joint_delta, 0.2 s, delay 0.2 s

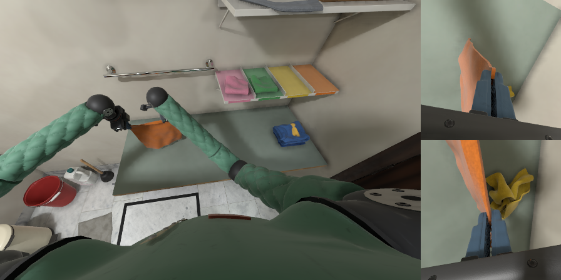R joints 31 -3 -42 105 6 -113 125, 709 142 1033, 35 2 -94, 92 17 34, 4. L joints 35 60 -44 121 53 -85 -35, 685 352 1030, 31 -1 -95, 94 11 31, 3. Torso joints 854. Base. Head -9 54. Camera 134 -2 1603, 57 -9 -82, -15 -99 1

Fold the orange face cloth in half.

R467550542591485479540497 L541432467519445452499499 B500500500 E500499
